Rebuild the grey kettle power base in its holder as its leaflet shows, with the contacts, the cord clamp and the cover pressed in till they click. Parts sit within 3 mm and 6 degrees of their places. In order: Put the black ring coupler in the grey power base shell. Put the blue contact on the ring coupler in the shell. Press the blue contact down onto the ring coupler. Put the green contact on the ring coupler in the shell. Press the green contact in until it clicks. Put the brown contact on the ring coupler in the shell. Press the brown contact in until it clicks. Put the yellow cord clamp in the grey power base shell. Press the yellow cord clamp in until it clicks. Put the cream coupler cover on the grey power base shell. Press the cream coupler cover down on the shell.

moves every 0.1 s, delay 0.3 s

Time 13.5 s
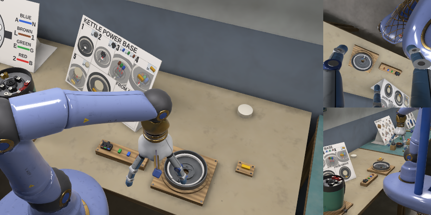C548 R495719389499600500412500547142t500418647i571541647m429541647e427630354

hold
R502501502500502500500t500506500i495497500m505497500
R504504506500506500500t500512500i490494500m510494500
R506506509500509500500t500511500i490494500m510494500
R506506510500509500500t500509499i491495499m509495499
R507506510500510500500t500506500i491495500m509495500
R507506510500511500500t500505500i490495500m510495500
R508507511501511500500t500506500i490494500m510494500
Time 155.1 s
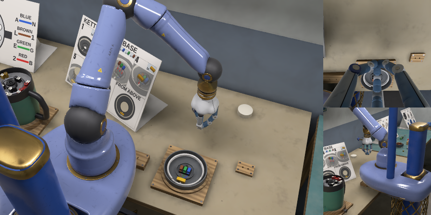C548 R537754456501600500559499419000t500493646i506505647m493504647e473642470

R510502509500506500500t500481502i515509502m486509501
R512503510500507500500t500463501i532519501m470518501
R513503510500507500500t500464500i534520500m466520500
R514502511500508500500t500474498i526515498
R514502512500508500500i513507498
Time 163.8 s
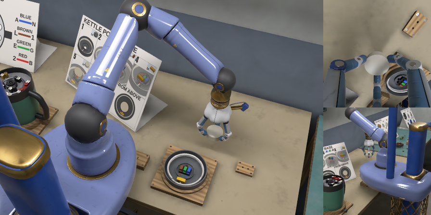C548 R545761451501600500461501408053t500465646i530517646m471517646e481655477

R481498478
R482499479
R483499480
R484498481
R485498482
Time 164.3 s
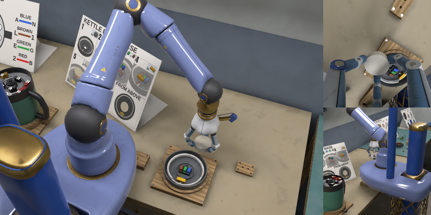C548 R534760438501600500461501408053t500465646i530517646m471517646e479648474

R485500483
R486502484
R488506486
R490510489
R493514492
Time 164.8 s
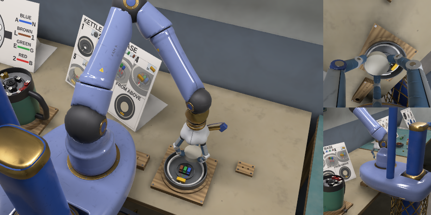C548 R525760428501600500461500408053t500465646i530517646m471517646e479644469

R496516495e513511503
R498513497
R499506499
hold
hold
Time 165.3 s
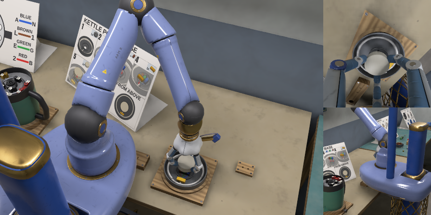C548 R521767424500600500461500408053t500465646i530517646m471517646e485647469

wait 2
R500501499
R501503499
R501504499
R500504499
R500505499
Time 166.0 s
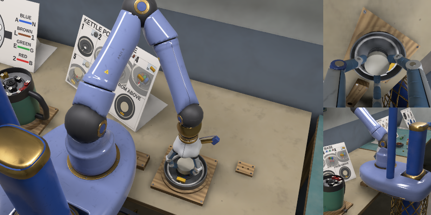C548 R521768423501600500461500408053t500465646i530517646m471517646e485647469

R500505499
R500504500
R500503500
hold
hold
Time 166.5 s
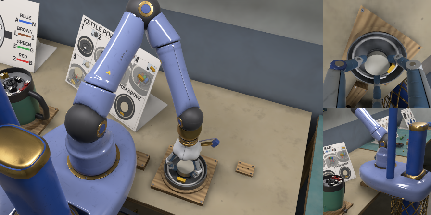C548 R521771423501600500461500408053t500465646i530517646m471517646e488649469

R500500500
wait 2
R500500500
R500501500
R500502500
hold
R500501500
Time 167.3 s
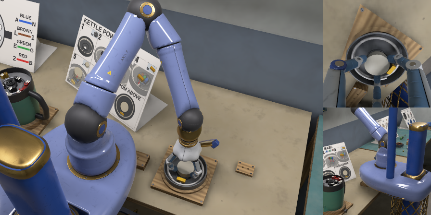C548 R521772423501600500461500408053t500465646i530517646m471517646e489650469

R500502500
hold
R500501500
hold
hold
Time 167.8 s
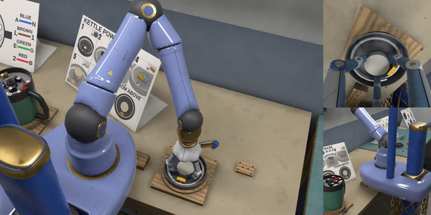C548 R521773423501600500461500408053t500465646i530517646m471517646e489650469

hold
Ri488492496m512492496
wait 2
R500501500t500517495i479487492m521487492
R500502500t500525490i470482485m530482485
R500503500t500526490
Ri470482485
R500504500m530482485
R500505500
R500506500
R500507500
R500507500
R500508500
hold
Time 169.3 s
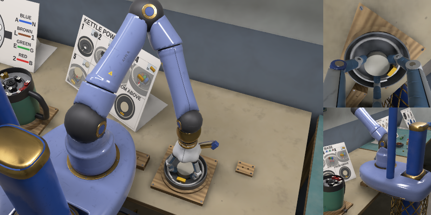C548 R521774423501600500461500408051t500466646i529517645m471516645e490651469

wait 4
R500506500
R500504500
R500502500
R500502500
R500502500i469482484m530483484
hold
hold
Rt500513496i484490494m516491494
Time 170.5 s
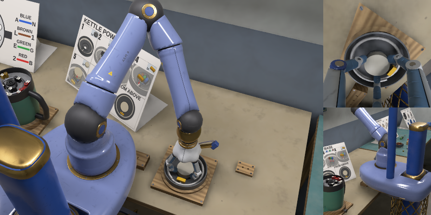C548 R521773423501600500461500408053t500465646i530517646m471517646e490651469

Rt500499500i500500501m501500500
Ri501500500m499500500
Rt500499500i501501500m499500500
Rt500499500i501501500m499501500
Rt500498500i502501500m498501500
Rt500497500i502501500m498502500
Rm498501500
Ri502501500m497502500
Rt500499501
Rm498501501
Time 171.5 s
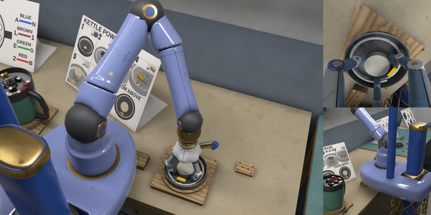C548 R521774423501600500461500408062t500460646i534519646m467519646e490651469

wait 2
R500497500i501501501
R500495500
R500494500
R500493500
R500493500
R500493500
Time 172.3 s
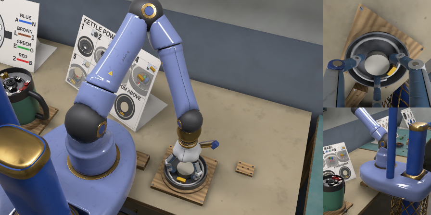C548 R521772423501600500461500408066t500460647i536521647m465520647e489650469

R500494500
R500495500
R500497500
hold
hold
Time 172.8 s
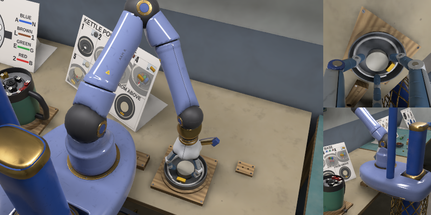C548 R521769423501600500461500408066t500460647i536521647m465520647e487647468

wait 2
Rt500505500i495497500m505497500
hold
Rt500505500i495497500m505497500
Rt500505500i495497500m505497500
Rt500505500i495497500m505497500
Rt500505500i495497500m505497500
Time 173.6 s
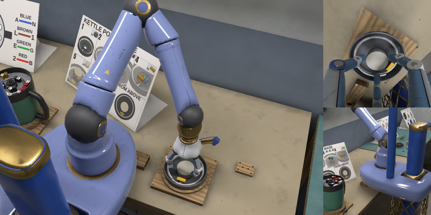C548 R521768423501600500461500408057t500464647i532519647m469518647e486647468

Rt500505500i495497500m505497500
Rt500505500i495497500m505497500
Rt500505500i495497500m505497500
Rt500505500i495497500m505497500
Rt500505500i495497500m505497500
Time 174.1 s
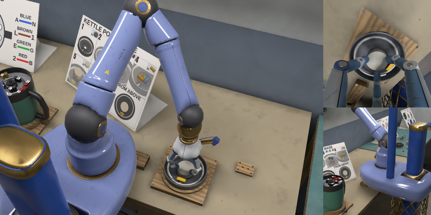C548 R521768423501600500461500408041t500472647i525514647m476514647e486647468

Rt500505500i495497500m505497500
Rt500505500i495497500m505497500
Rt500505500i495497500m505497500
Rt500505500i495497500m505497500
Rt500505500i495497500m505497500
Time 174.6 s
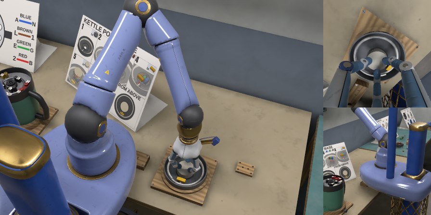C548 R521768423501600500461500408024t500480647i517510647m483510647e486647468

Rt500505500i495497500m505497500
Rt500505500i495497499m505497499
Rt500505500i494497499m506497499
Rt500505500i495497500m505497500
Rt500505500i496497500m504498500
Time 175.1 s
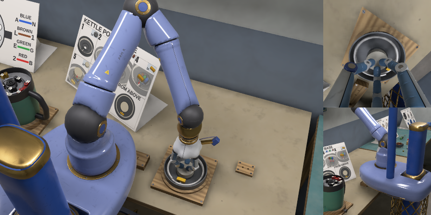C548 R521768423501600500461500408008t500487647i510506647m490506647e486647468

Rt500502499i498498499m502499499
Rt500505497i493496496m507496496
Rt500505497
hold
R501500500t500505498
hold
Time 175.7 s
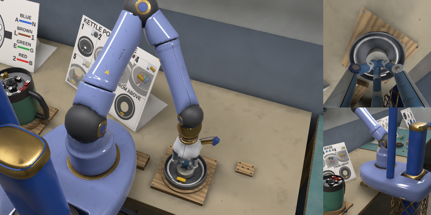C548 R521768423501600500461500408000t500492647i506504647m494503647e486647468

R500501500
R500501500
hold
R501500500
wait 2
Rm506496497
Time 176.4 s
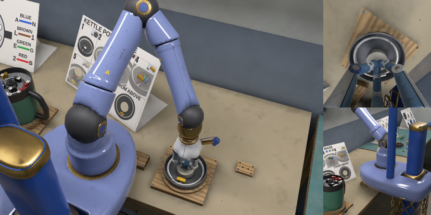C548 R521769423501600500461500408000t500492647i506504647m494503647e487647468

hold
Ri494496497
hold
R500501500
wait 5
Rt500504498m505497497
Ri495497497
hold
hold
hold
R500501500
R500502500
R500503499
R500504500i495497497m505497497
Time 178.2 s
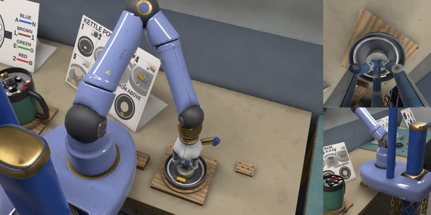C548 R521769423501600500461500408000t500492647i506503647m494503647e487647468

R501506500t500506497i493496496m508496496
R501507500t500510494i488493492m513493492
R501509500t500513493i485492490m516492490
R501510500
R500510500t500512494i485492491
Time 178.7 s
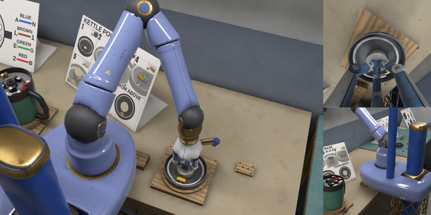C548 R521769423501600500461500408000t500492647i506503647m494503647e487648468

R500511500
R501512500
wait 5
R501513500
R501514500
hold
R501515500
R501516500
R501517500
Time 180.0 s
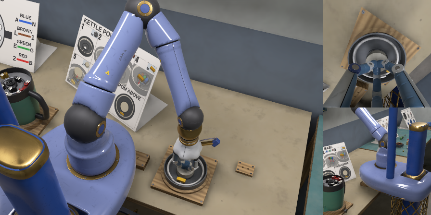C548 R521770423501600500461501408000t500493646i506503646m494503646e488648468

R501518500
hold
R502501500500500500500
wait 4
R499499500
R499497500
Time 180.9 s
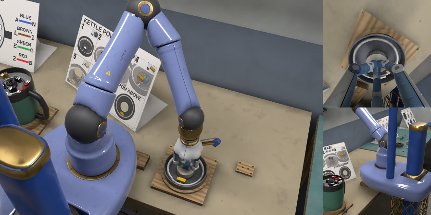C548 R522769423501600500461501408000t500493646i506503646m494503646e488647467

R499497500
hold
hold
hold
Rt500508496i489494493m512494493
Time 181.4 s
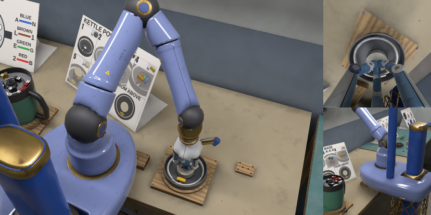C548 R521768423501600500461501408000t500493646i506503647m494503647e487646467

Rt500490500i506503499m495503499
Rt500471501i525514501m475515501
Rt500467500i530518500m469518500
Rt500475500
Ri513508499
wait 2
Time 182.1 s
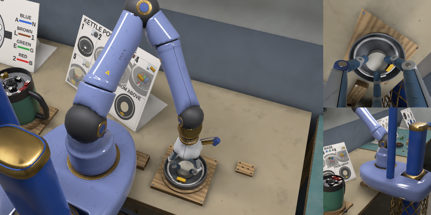C548 R521768423501600500461501408059t500461647i532518647m468518647e487646467

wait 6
R499499500
R499499500500500501500
hold
hold
hold
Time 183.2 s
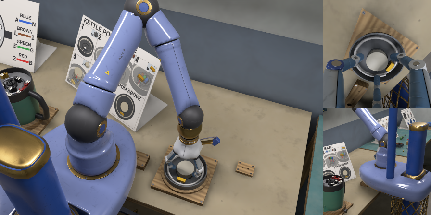C548 R521768423501600500461501408069t500457647i537521646m463521646e487646467

hold
hold
R500499500
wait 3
R499500500499500500500
hold
hold
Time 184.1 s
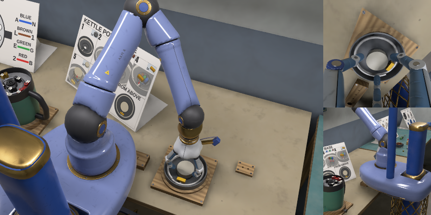C548 R521768423500600500461500408069t500457647i537521646m463521646e487646467

hold
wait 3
R500503500t500502500i499499500m501500500
R500506500t500505499i494497499m506497499
R501507500t500502500i498499500m502499500
R501508500t500503500i497498500m503498500
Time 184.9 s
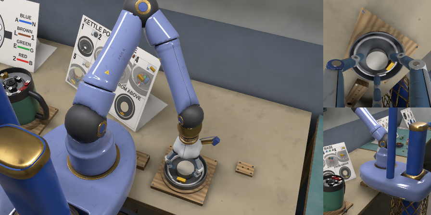C548 R521768423500600499461500408069t500457647i537521646m463521646e487647468

R500507500t500500501i501501501m499500501
R500505500t500499500
R500503500t500499500
hold
hold
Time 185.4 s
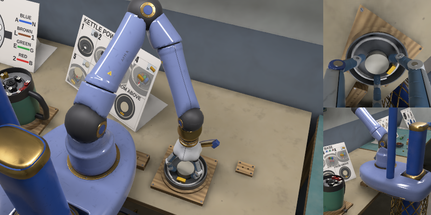C548 R521772423500600499461499408062t500461647i534520647m466520647e489649468

R500500500
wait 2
Rt500503500i497498500m503499500
Rt500506500i495497500m505498500
Rm505497500
Rt500505500i496497500m505497500
Rt500503499i496497499m504497499
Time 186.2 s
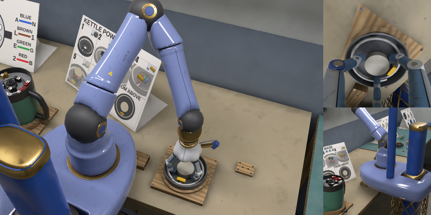C548 R521773423500600499461500408061t500462647i533519647m466519647e490650468

Rt500507498i491494497m509495497
Rt500511496i487492495m513492495
hold
Rt500510497m512493496
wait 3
R500498500
hold
R499498500
hold
R500499500
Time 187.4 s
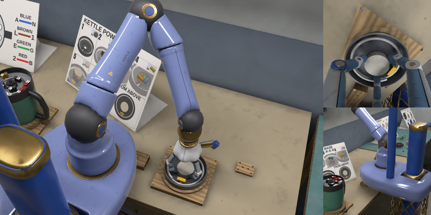C548 R521773423500600499461499408053t500465646i530517646m470517646e490650468

hold
hold
hold
R500500500
hold
R500501500
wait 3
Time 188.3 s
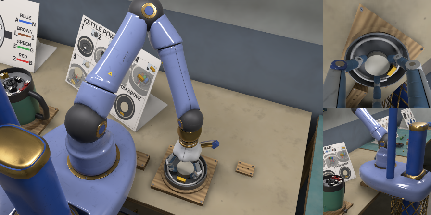C548 R521773423500600499461500408053t500465646i530517646m470517646e490650468

hold
hold
hold
Rt500505499i494496498m506496498
Rt500501500i499500500m501500500
Rt500499500i501500500m499500500
R500500500t500498500i501501500m499501500
Rt500498500i502501500m498501500
Rt500497500i502501500m498501500
Rt500496500i504502500m496502500
Rt500496500i504502500
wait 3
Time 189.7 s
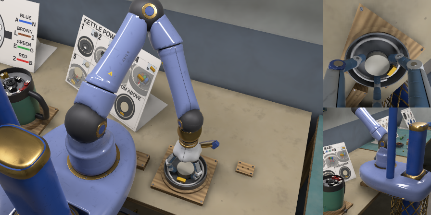C548 R521773423500600499461500408063t500460647i534520647m466520647e490650468

hold
R500497500
R500493500
R500491500
R500491500
R500490500
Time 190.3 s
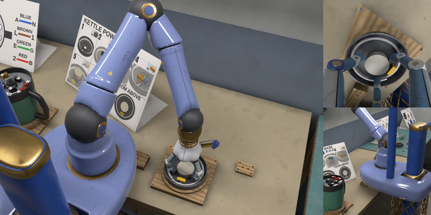C548 R521772423500600499461500408067t500458647i536521647m464521647e489648468

R500490500
R500491500
R500493500
R500496500
hold
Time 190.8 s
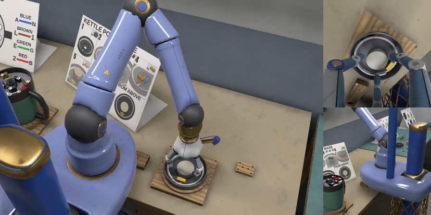C548 R521766423500600499461500408067t500458647i536521647m464521647e485645467

hold
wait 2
R500496500t500495500i505503500m495503500
R500493499t500489500i509506500m490506500e496498501
R501493499t500485500i513508500m486508500e496498501
R501493500t500483500i515509500m485509500e495497500
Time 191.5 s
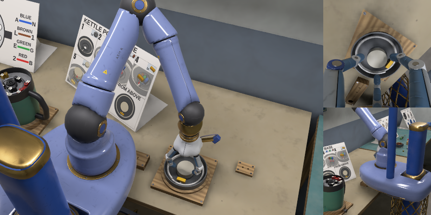C548 R521765423500600499461499408067t500458647i536521647m464521647e484644467

R501492500t500482500i516509500m484509500e494496499
R500491500t500484500i516509500m484509500e494496499
R501490501t500483499i516509499m484509499
R502489501t500488500i512507499m488507499
R503489501
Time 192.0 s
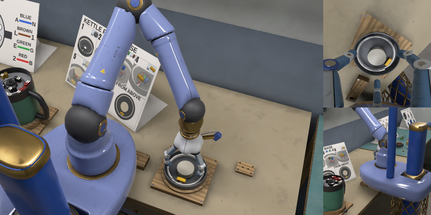C548 R521761423500600499461500408116t500434647i557533647m443533647e481642467

R504489501t500497500i502501500
R504489501
R504489502
R506489503
R506489503
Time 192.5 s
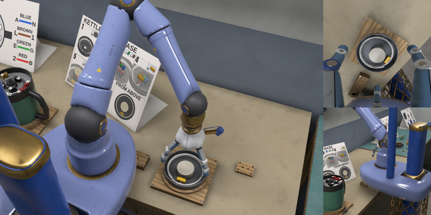C548 R523755423500600499461500408142t500418647i571541646m429541646e477639466

R506489503
R506490502
R506491502
R506491502
R505492502
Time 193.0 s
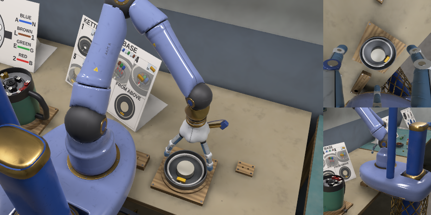C548 R526748425500600499461500408142t500418646i571541646m429541646e474638466

R504493502
R504493502
R504493502
R504494502
R504495501
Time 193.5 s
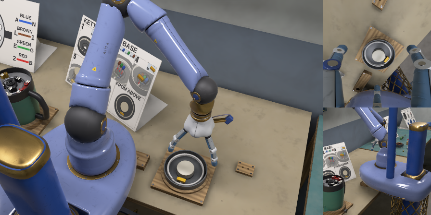C548 R529744426500600499461500408142t500418646i571541646m429541646e473637466

hold
R501499501
hold
hold
hold
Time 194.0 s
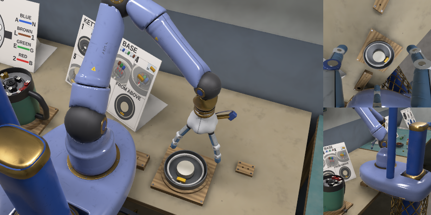C548 R530742426500600499461499408142t500418646i571541646m429541646e472637466

hold
hold
hold
hold
hold
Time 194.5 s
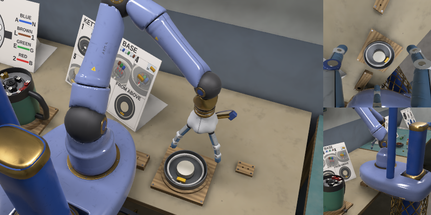C548 R531741427500600499461500408142t500418646i571541646m429541646e472637466

hold
hold
hold
hold
hold
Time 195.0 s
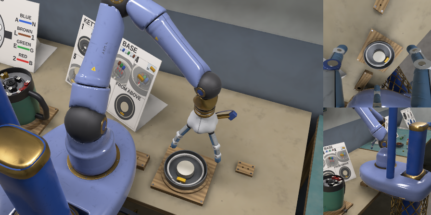C548 R531741427500600499461500408142t500418646i571541646m429541646e472637466

done
